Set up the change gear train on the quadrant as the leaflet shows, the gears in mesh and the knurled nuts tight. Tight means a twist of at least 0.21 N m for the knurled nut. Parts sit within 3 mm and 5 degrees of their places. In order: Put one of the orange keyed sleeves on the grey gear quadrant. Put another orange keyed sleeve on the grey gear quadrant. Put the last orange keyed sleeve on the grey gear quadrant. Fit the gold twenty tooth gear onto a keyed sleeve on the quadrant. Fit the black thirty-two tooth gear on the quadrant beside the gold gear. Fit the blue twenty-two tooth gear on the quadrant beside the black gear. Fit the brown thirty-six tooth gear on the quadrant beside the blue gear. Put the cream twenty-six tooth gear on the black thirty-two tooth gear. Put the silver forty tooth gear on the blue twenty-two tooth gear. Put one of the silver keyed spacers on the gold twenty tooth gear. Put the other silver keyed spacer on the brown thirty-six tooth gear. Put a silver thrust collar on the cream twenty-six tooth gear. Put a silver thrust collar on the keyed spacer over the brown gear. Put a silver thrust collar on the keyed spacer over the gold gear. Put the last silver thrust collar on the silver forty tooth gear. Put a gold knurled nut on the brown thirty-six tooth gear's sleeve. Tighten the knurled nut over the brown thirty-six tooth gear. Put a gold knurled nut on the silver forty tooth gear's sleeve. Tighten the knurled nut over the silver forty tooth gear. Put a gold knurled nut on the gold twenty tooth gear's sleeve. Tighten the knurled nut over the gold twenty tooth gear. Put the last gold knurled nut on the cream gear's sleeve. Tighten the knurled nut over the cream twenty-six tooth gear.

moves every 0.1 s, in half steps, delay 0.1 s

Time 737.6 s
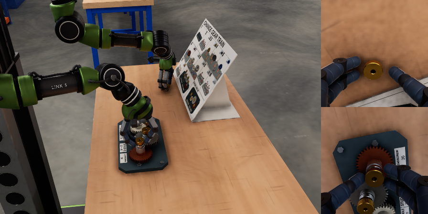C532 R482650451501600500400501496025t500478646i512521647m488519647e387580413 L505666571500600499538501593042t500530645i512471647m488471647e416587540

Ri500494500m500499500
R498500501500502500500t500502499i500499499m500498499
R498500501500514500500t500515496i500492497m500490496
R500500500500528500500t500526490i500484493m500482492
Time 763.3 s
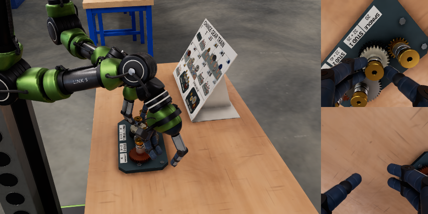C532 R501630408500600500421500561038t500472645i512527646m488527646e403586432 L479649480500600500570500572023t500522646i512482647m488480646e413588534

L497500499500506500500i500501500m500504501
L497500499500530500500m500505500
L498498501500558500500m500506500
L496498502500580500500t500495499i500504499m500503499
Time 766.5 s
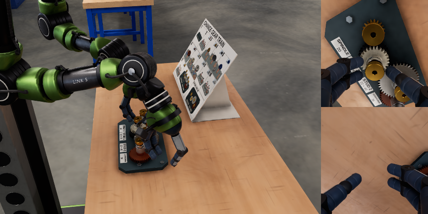C532 R501630408500600500421500561038t500472645i512527646m488527646e403586432 L479649479499600500593501463032t500525645i512476647m488476646e401587547

L501498497501380497500
L501498497501378497500
L502496499501378497500
L500496500502384499500
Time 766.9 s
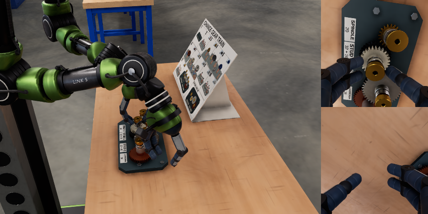C532 R501630408500600500421500561038t500472645i512527646m488527646e403586432 L479649479499600500597501525032t500525645i512476647m488476646e407588542

L500496500502414499500
hold
hold
hold
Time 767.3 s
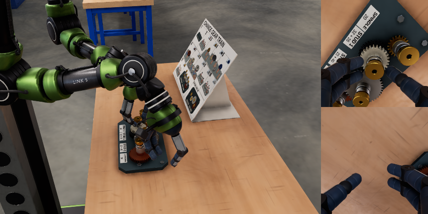C532 R501630408500600500421500561038t500472645i512527646m488527646e403586432 L479649479500600500572500569032t500525645i512476647m488476646e412588535

hold
hold
Lt500496500i500505500m500504500
Lt500495500i500506500
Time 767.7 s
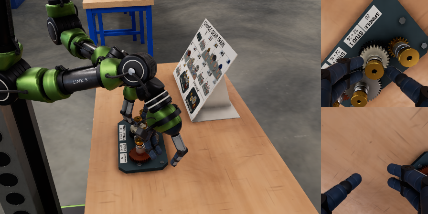C532 R501630408500600500421500561038t500472645i512527646m488527646e403586432 L479649479500600500570500571032t500525645i512476647m488476646e413587534

Li500506500m500505500
Lt500495500i500506500m500505500
Lt500501500i500506500m500505500
Lt500501500i500501500m500505500
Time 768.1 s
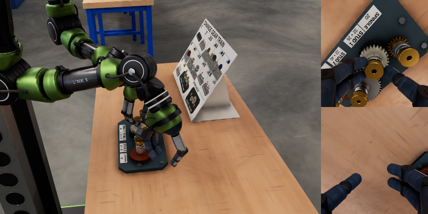C532 R501630408500600500421500561038t500472645i512527646m488527646e403586432 L479649479500600500570500571022t500521646i512482647m488482646e413587534

L496500502500504500500m500505500
L498500501500528500500t500496499i500504499m500501500
L498500501500558500500t500491497i500508497m500503498
L497500504500580500500t500489497i500510497m500505498
L497500504499592498500t500490497m500505498
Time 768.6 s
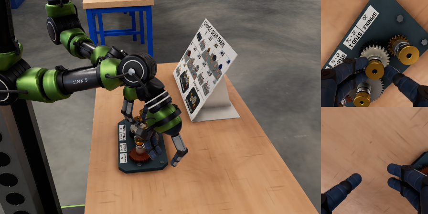C532 R501630408500600500421500561038t500472645i512527646m488527646e403586432 L479649479499600500578500562021t500521645i512483647m488484647e412588536

L497498504499596498500t500490497m500505498
L496498505499596498500t500489496i500511496m500507497
L496500502499596498500t500488496i500512496m500508497
L496500502499596498500
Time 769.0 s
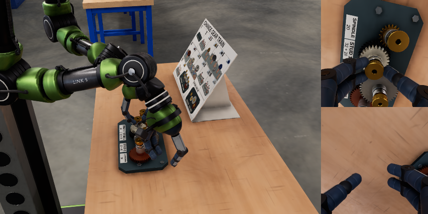C532 R501630408500600500421500561038t500472645i512527646m488527646e403586432 L479649479499600501599501517019t500520645i512483647m488484646e406588542

L497498504499598498500
L499498503497592499500
L499498503497568499500
hold
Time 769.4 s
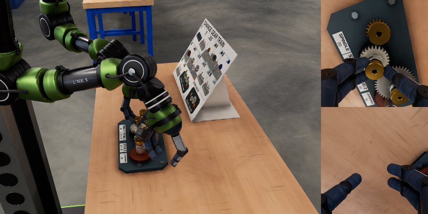C532 R501630408500600500421500561038t500472645i512527646m488527646e403586432 L479649479499600501594501465019t500520645i512484647m488485646e402587546

L499498503499518498500
hold
hold
hold
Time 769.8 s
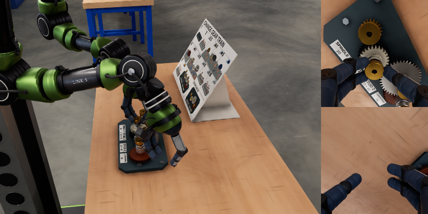C532 R501630408500600500421500561038t500472645i512527646m488527646e403586432 L479649479500600500586500449019t500520645i512484647m488485646e400587547

Lt500490497i500509497m500506498
Lt500497499i500503499m500502499
Lt500501500i500499500m500499500
Lt500502500i500498500m500498500
Lt500503500i500497500m500497500
Lt500504500i500496500m500496500
Lm500496500
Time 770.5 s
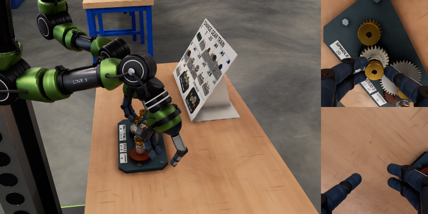C532 R501630408500600500421500561038t500472645i512527646m488527646e403586432 L479649479500600500586500449025t500523645i512481647m488482646e400587547

Lt500501500
Li500497499m500497500
hold
L497500499500494500500m500498500
L497500499500462500500i500499500
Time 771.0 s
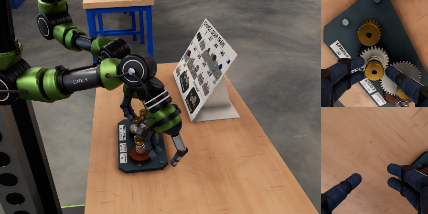C532 R501630408500600500421500561038t500472645i512527646m488527646e403586432 L479649479500600500586500449031t500525645i512477646m488477646e400587547

L497500499500428500500
L498500501500400500500
L498500501499386498500
L500498500501380497500
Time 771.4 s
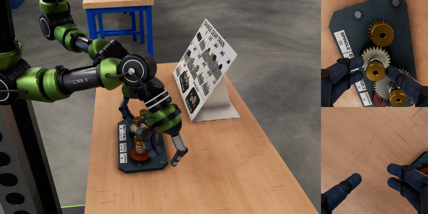C532 R501630408500600500421500561038t500472645i512527646m488527646e403586432 L478649480499600500599501484032t500525645i512476646m488476646e402587546

L500498500501378497500
L501496497501378497500
L499496498502384499500
L499496498502414499500
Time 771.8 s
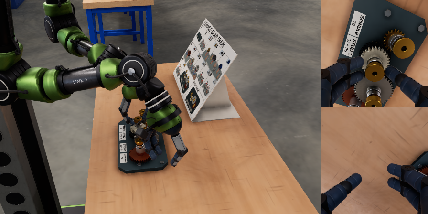C532 R501630408500600500421500561038t500472645i512527646m488527646e403586432 L479649480499600499588501548032t500525645i512476646m488476646e408588540

hold
hold
hold
hold
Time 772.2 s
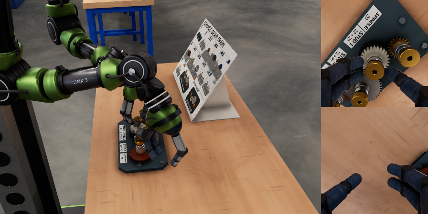C532 R501630408500600500421500561038t500472645i512527646m488527646e403586432 L479649479500600500570500571032t500525645i512476646m488476646e412588535

hold
Lt500496500i500504500m500503500
Lt500495500i500505500m500504500
Lm500504500
Lt500501500i500505500m500504500
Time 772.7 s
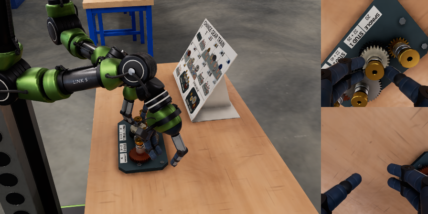C532 R501630408500600500421500561038t500472645i512527646m488527646e403586432 L479649480500600500570500571027t500522645i512479647m488478646e413588534

Lt500501500i500505500m500504500
Li500505500m500504500
Li500502500m500504500
Li500499500m500504500
Lt500496499i500503499m500501500
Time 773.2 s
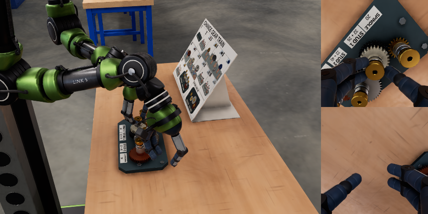C532 R501630408500600500421500561038t500472645i512527646m488527646e403586432 L479649479500600500570500571023t500523646i512484647m488483647e413588534

Lt500491497i500507497m500504498
Lt500488496i500510497m500507497
Lm500508497
L498498501500504500500
L498498501500528500500t500492498i500507498m500506498
L496498502500558500500
L496498502500580500500
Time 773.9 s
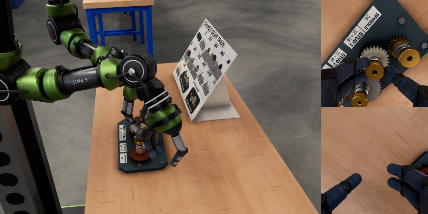C532 R501630408500600500421500561038t500472645i512527646m488527646e403586432 L479649480499600500573500569019t500521645i512485647m488484646e412588535

L496498502499592498500
L498498501499596498500t500491497m500507498
L498500501499596498500t500490497
L497500499499596498500t500489496i500509497m500508497
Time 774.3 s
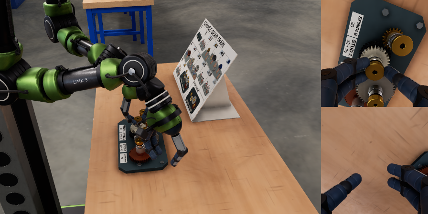C532 R501630408500600500421500561038t500472645i512527646m488527646e403586432 L479649479499600500596501529020t500521645i512485647m488484646e407588541

L497500499499596498500t500488496m500509497
L497500499497598499500
L500500500497592499500
L499500498497568499500
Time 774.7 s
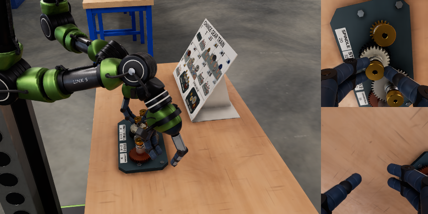C532 R501630408500600500421500561038t500472645i512527646m488527646e403586432 L479649479499600501597501477019t500521645i512485646m488485646e403587546

hold
hold
L499498498499506498500
hold
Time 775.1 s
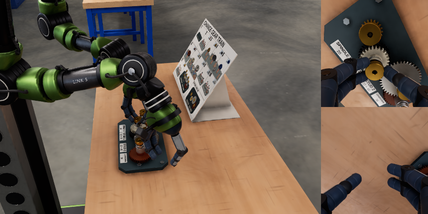C532 R501630408500600500421500561038t500472645i512527646m488527646e403586432 L479649479500600500587501450019t500521645i512485647m488485646e401587547

hold
Lt500491497i500507497m500507497
Lt500497499i500503499m500502499
Lt500501500i500499500m500499500
Lt500502500i500498500m500498500
Lt500503500i500497500m500497500
Lt500504500i500496500m500496500
Lt500503500
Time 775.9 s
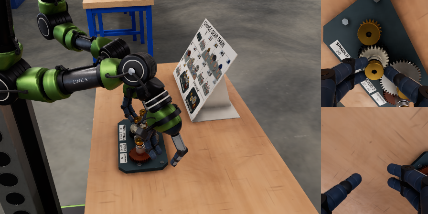C532 R501630408500600500421500561038t500472645i512527646m488527646e403586432 L479649479500600500586500449024t500523645i512482647m488482646e400587547

L498500501t500499500m500498500
L498500501500494500500t500499500i500496500m500497500
L496500502500462500500
L496500502500428500500t500501500
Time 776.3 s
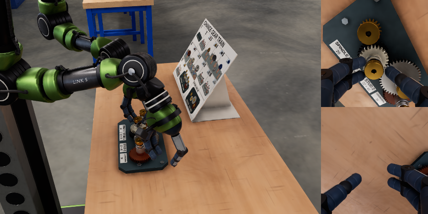C532 R501630408500600500421500561038t500472645i512527646m488527646e403586432 L479649479500600500586500450028t500524645i512479647m488478646e400587547

L496500502500400500500
L500498500500386500500
L500498500501380497500
L501496497501378497500
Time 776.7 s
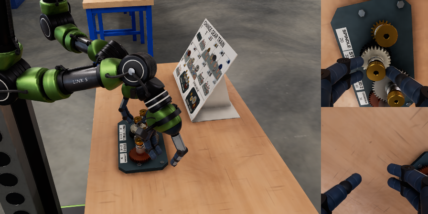C532 R501630408500600500421500561038t500472645i512527646m488527646e403586432 L478649480499600500600501492032t500525645i512476647m488477646e403587545

L501498497501378497500
L501498497502384499500
L500498500502414499500
hold
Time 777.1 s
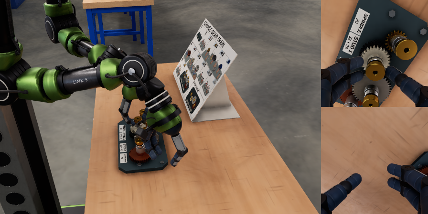C532 R501630408500600500421500561038t500472645i512527646m488527646e403586432 L479649479500600499584501555032t500525645i512476647m488477646e410588538

hold
L498498501
hold
hold
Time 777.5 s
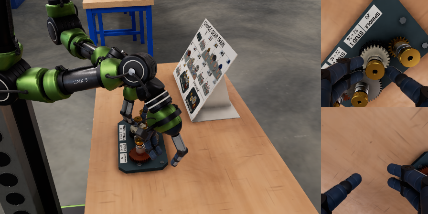C532 R501630408500600500421500561038t500472645i512527646m488527646e403586432 L479649479500600500570500571032t500525645i512476647m488477646e413588534

Lt500497501i500505500m500504500
Lt500496500m500505500
Lt500496500i500506500
Lt500495500i500506500m500505500
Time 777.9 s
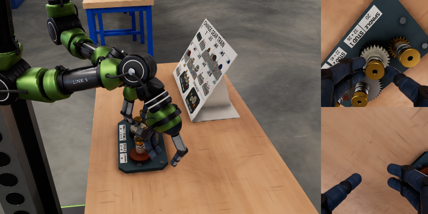C532 R501630408500600500421500561038t500472645i512527646m488527646e403586432 L479649479500600500570500571026t500523646i512480647m488480647e413588534

Lt500500499i500506500m500505500
Lt500501500i500506500m500505500
L498500501500504500500i500501499m500502500
L498500501500528500500t500493499i500504498m500502499
L499500503500558500500t500488497i500507497m500505498
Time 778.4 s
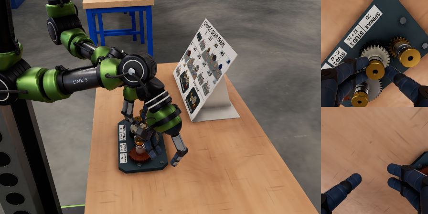C532 R501630408500600500421500561038t500472645i512527646m488527646e403586432 L479649479500600500570500571022t500523646i512484648m488484647e413587534

L497498504500580500500t500484495i500511496m500508497
L496498502499592498500t500486495m500508497
L496496502499596498500i500512496m500509497
L496496502499596498500
